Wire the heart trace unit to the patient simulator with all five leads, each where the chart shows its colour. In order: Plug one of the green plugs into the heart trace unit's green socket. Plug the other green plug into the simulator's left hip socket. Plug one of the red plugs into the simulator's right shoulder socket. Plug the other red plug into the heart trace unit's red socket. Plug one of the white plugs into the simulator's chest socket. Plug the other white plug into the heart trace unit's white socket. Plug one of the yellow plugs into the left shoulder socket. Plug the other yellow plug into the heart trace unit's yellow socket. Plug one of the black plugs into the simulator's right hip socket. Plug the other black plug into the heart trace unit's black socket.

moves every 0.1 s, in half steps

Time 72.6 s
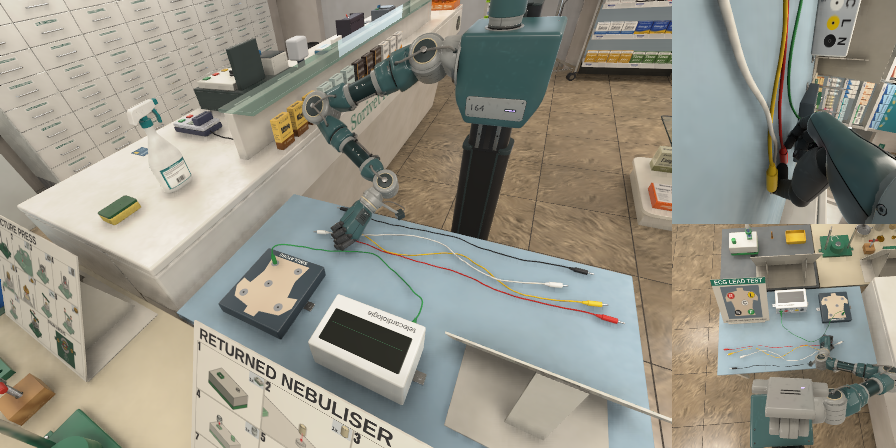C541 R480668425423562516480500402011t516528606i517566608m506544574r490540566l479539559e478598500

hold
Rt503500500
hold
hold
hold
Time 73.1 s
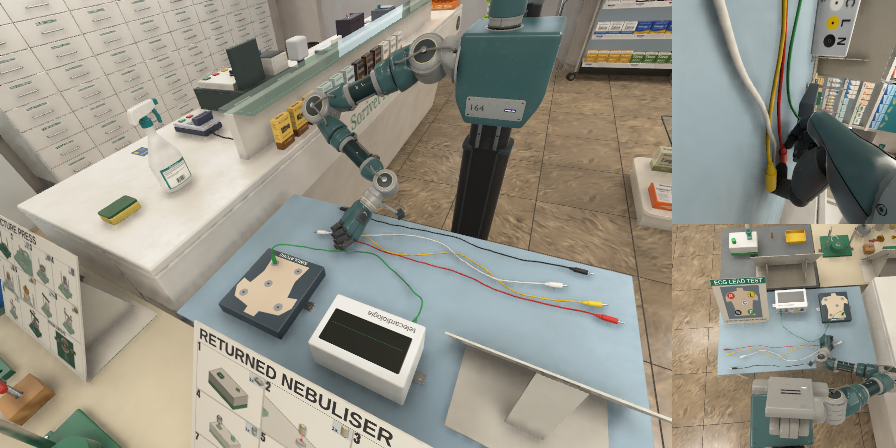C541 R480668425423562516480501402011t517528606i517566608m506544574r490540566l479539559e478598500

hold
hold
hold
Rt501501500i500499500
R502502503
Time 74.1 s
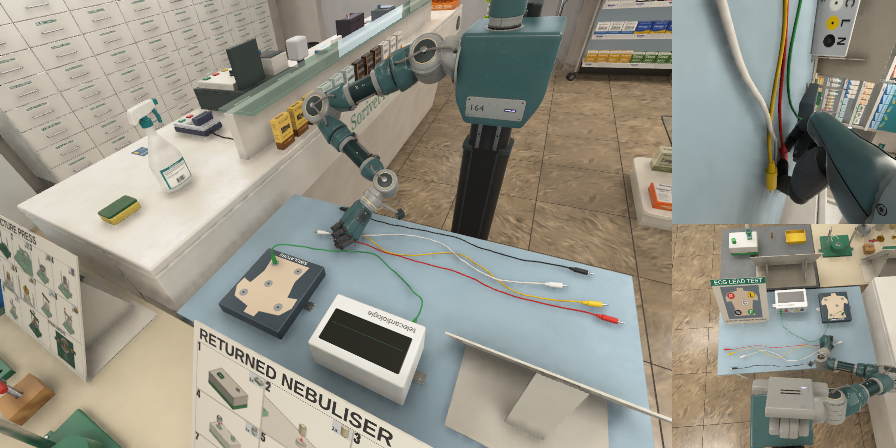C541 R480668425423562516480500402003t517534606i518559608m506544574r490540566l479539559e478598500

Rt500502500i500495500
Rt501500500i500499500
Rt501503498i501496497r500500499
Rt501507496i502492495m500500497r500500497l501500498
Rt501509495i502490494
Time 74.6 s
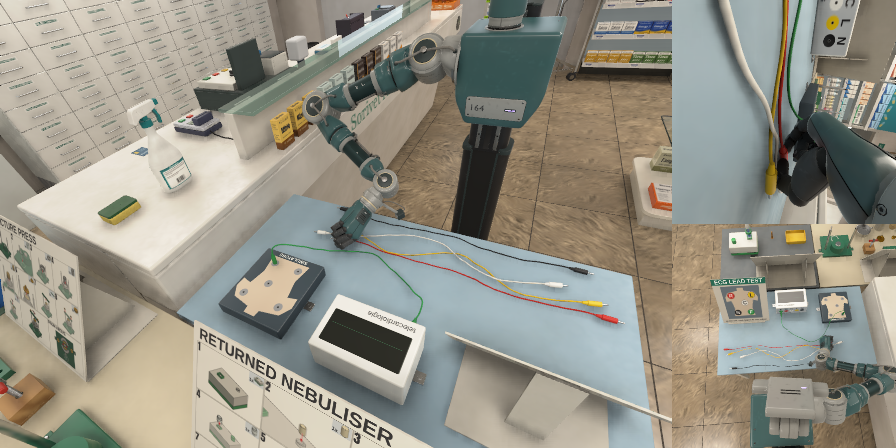C541 R480668425423562516480500402001t517534606i519557607m506544572r490540564l479539558e479598500

Rm500500497r500500497l501500497
Rm500500497r500500497
Rm500500497l501500497
Rm500500497r500500497
hold
Rm500500497r500501497l500500498
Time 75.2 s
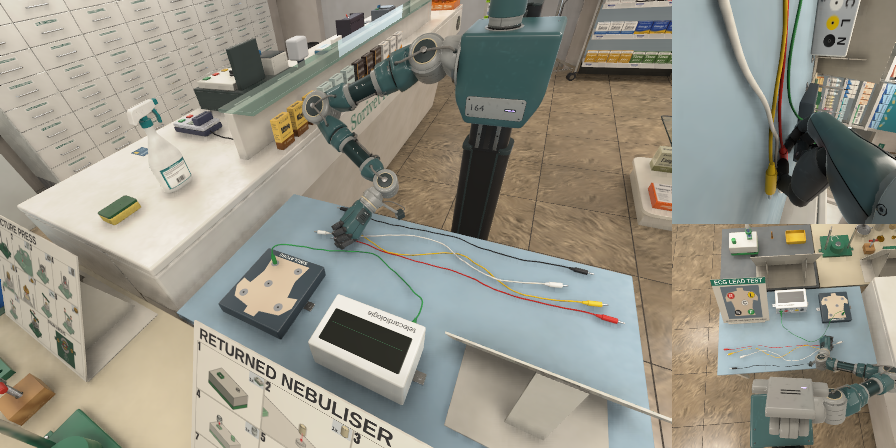C541 R480668425423562516480500402001t517534606i519557607m506544567r490540559l480539554e479598500

hold
Rt501510495i502489495m500500497r500501498l500501498
R503498501t502514492i503486492m500501498r500501499l500501499
R503496501t502515492i503485491m500501498r500501499
R501490502i503485491l500501499
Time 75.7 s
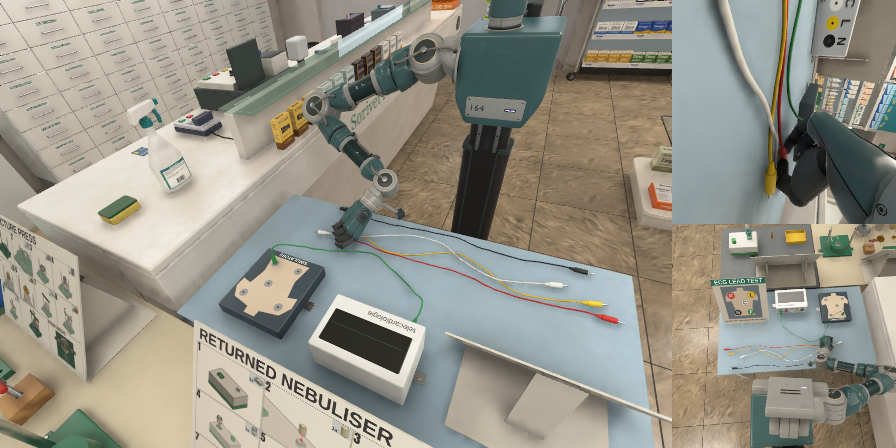C541 R480668425423562516480500402001t518534606i519556608m507545563r490541557l479540552e478598500

R501482502t501512494i502488494r500501499
R501478502t501508496i501492496l500501499
R503478501r499501499l500501499
R503480501r499501499
R502478499
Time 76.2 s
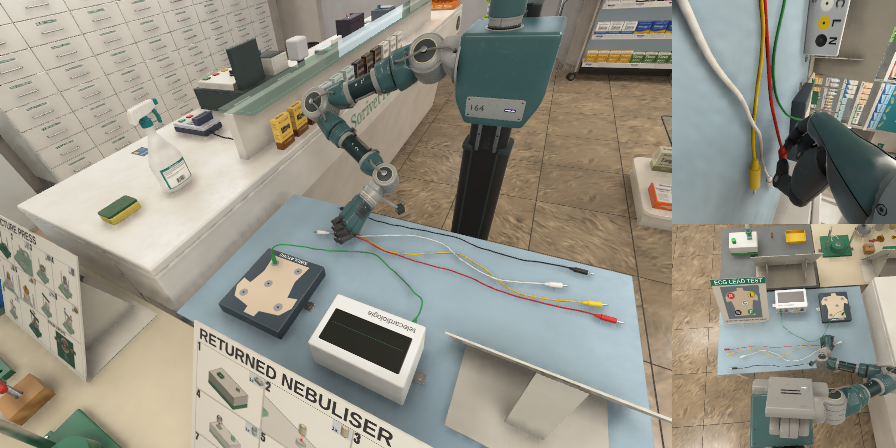C541 R480663425423562516480500402001t517534607i518556608m507545563r490543556l478542551e478596501

R501476497
R501472494
R500470496
R498470494
R500478496
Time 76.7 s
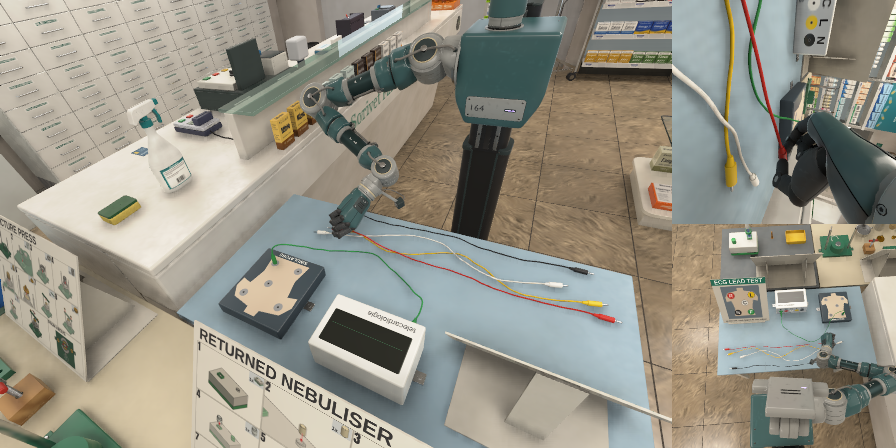C541 R480656424423562516480500402001t517534607i518556608m507545563r490543556l478542550e477593502

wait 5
R503500501
hold
R503500501
hold
Rt500508496
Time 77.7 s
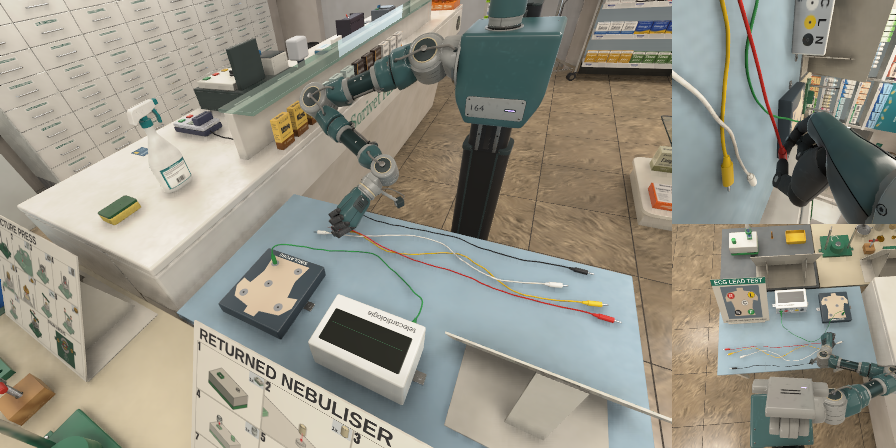C541 R479656424423562516480500402001t517534607i518556608m507545563r490543556l478542550e477593502

hold
R502496496499500498500
R501490490497502492500
R498480478495504484500
R496470464490504478500
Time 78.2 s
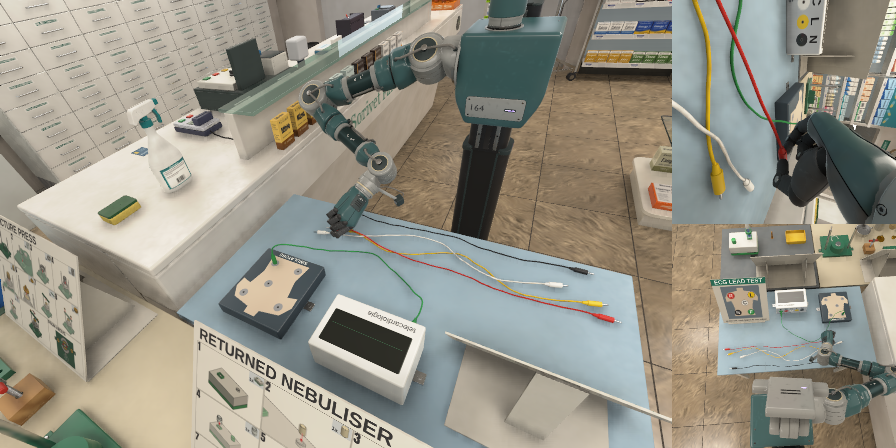C541 R479654421428568516478499402001t517534607i518556608m507545563r490543556l478542550e477592502

R496464457487504473500i502492495
R496462453488504470500
R494466454487506468500
R492468450487506468500
R490472452488506470500
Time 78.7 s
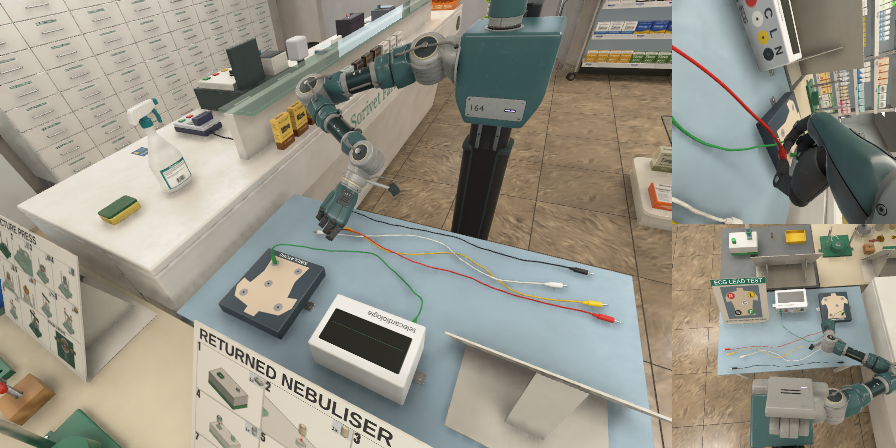C541 R478646408449586510473495404001t517534606i520556608m507545563r490543556l478542550e475587501

R489474450488506470500t501509495i501491495
R485480450486506471500t500508496i500492496e495484492
R480482451486506471500
R480484454488504470500t501509495i502491494
R481484455487504468500t501508496i502491495
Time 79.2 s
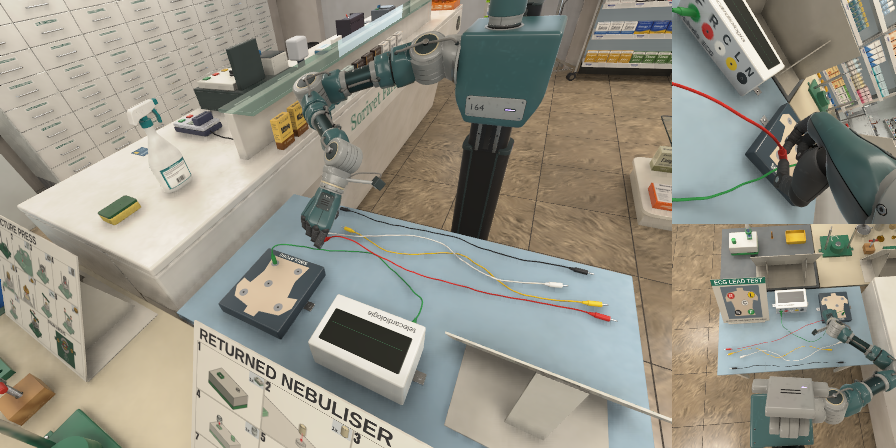C541 R474642396474596502467493406001t516534606i519556608m507545563r490543556l478542550e474584498

R481484455485506469500
R480486454486506471500i500492495
R479488452488506470500i501492495
R477490453488506470500
R476492456488506470500
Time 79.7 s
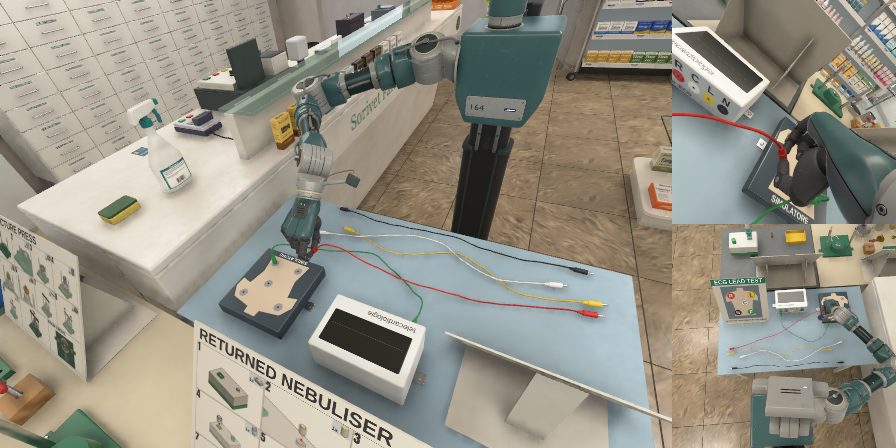C541 R469640383500600492460493409001t516534606i519556608m507545563r490543556l478542550e473585493

R472496461486506471500
R468500466486506471500
R465508468486506471500t501509495i501491494
R462512467486504471500t501508496i501492495
R461516468488506470500
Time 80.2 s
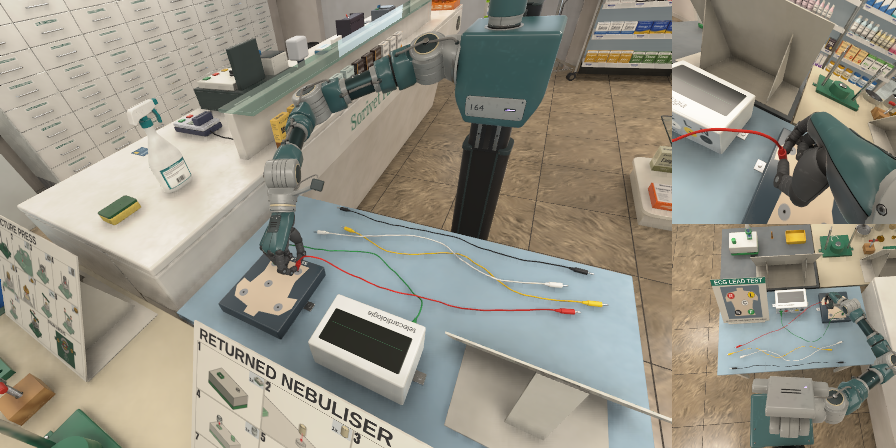C541 R460641374526595480454494411001t516534606i518556608m507545563r490543556l478542550e474588487

R459514469488506470500
R461514473485506469500
R464516473485506469500
R467518474488506470500
R471524473490506473500
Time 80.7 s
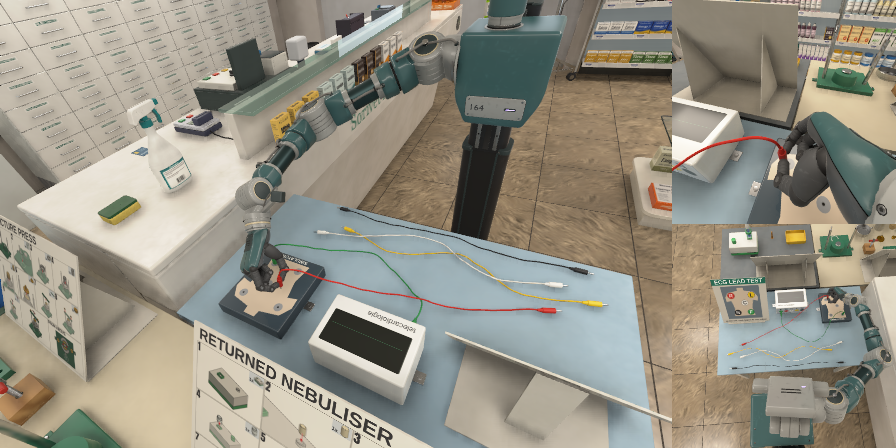C541 R451645366549581468448498414001t516534606i518556608m507545563r490543556l478542550e476596477

R478532476491504479500e517528444
R484534482494504487500t501510495i502490494
R491528489496502493500t502512494i503489493
R498520497498502497500t502513493i503487492
Rt501510495i502490494
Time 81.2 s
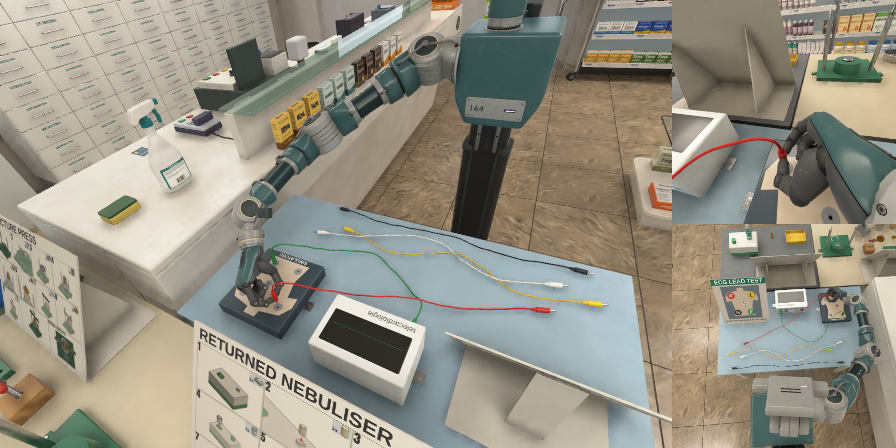C541 R447652362555575464446499416001t516534606i518556608m507545563r490543556l478542550e479601467

R503502501t501508496i502492495
hold
hold
hold
hold
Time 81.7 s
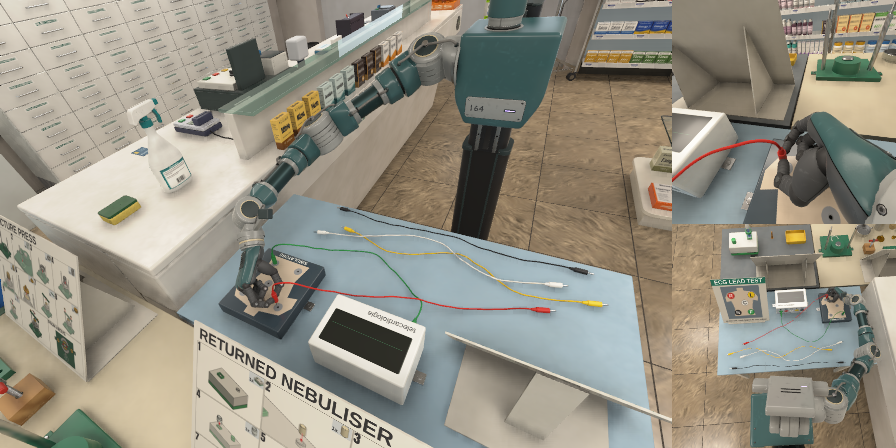C541 R447653362555575464446499416001t516534606i519556608m507545563r490543556l478542550e480602467

R503496501
R504494502
hold
hold
R503498501
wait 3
R503500501502500499500
